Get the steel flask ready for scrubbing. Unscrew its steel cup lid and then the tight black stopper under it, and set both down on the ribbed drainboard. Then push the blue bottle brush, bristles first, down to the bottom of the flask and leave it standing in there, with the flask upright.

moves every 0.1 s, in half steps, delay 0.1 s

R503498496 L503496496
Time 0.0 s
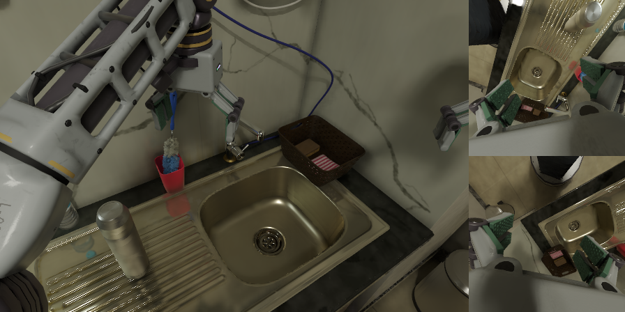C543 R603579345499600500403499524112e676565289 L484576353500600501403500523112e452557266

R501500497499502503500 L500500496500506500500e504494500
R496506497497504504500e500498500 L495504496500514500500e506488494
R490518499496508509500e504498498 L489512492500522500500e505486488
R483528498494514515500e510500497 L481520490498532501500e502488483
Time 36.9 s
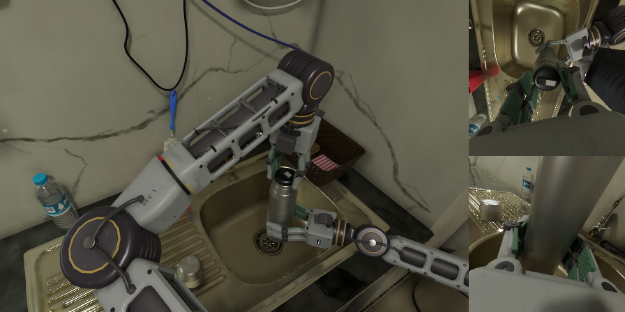C543 R529660365408515537537500593064e667642290 L530615365500600499587499450046e459593302

L502498499501456502500
L500500500501442502500
L500500500503426501500e498494496
L500498500504414503500
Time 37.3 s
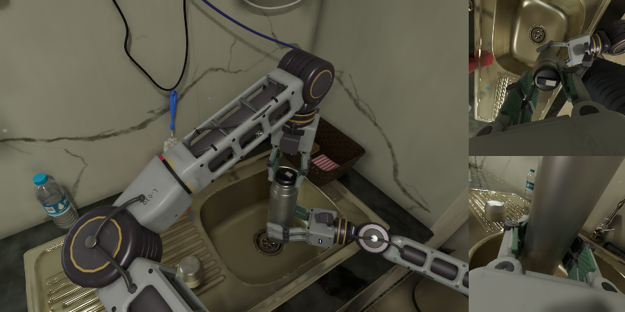C543 R529660365407515534534501594064e666646288 L530614365500600498596499471046e459593303

L501498497504412503500
L501498497504414503500
L502498499502416504500
L502498499502416504500e504492503
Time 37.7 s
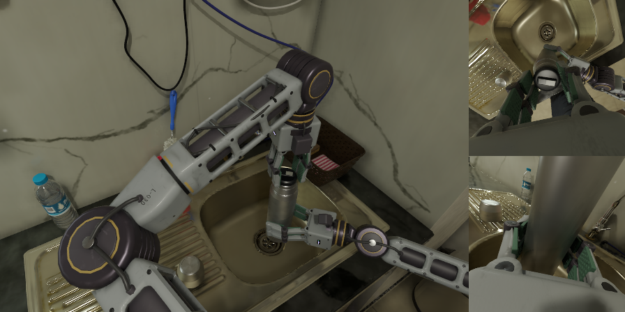C543 R529660366408514537537499593064e667643289 L530615365501600499595499532046e459592302

L501498497503416505500
L501498497503416505500
L501498497503418505500
L501498497501416506500
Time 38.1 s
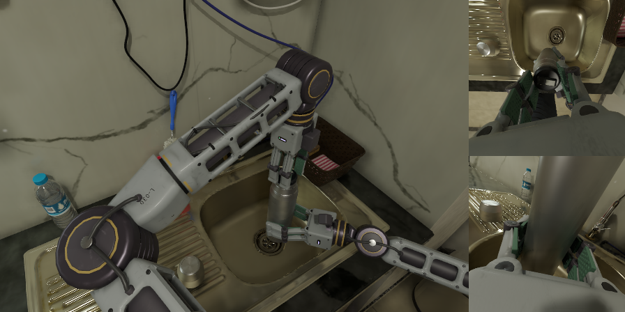C543 R529660365408514537537500593064e667644289 L530614365502600499558500581046e459591302

L502498499501418506500
L502498499503416505500e505494504
L501498497503418505500
L501498497503418505500
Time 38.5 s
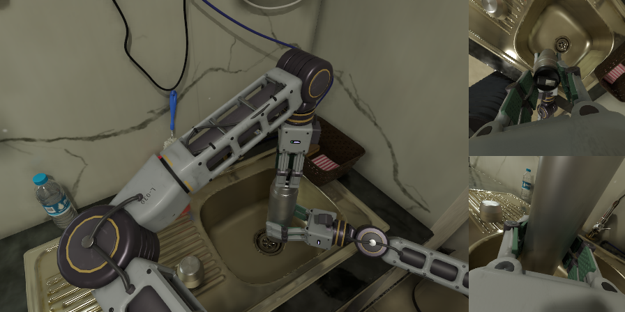C543 R529660366408514537538500593064e667644289 L530614365502600499500501600046e459591302

L499498498503418505500
L499498498501416506500e504494503
L499498498501416506500
L501498497502418508500
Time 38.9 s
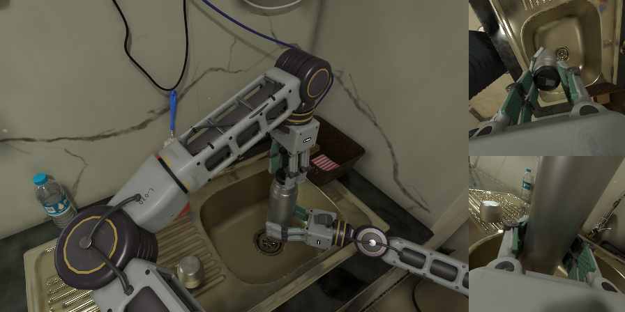C543 R529660365408514537537500593064e667644289 L530614365503600498443503582046e458590301

L501498497502418508500
L501498497502416508500e505494504
L499498498502416508500
L499498498500418509500
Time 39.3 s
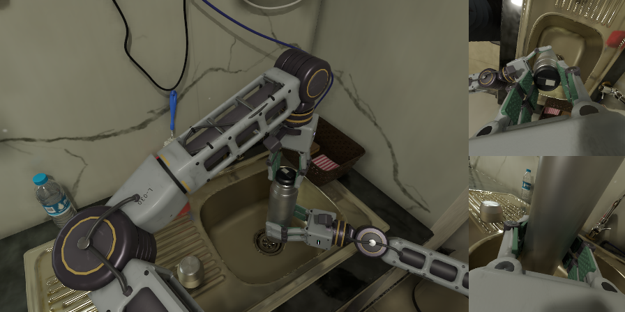C543 R529660365408513537537501593064e667644289 L530614365503600499406503534046e458590301

L499500498500416509500
L499500498500416509500e508490507
L499500498498416508500
L498498496498418508500
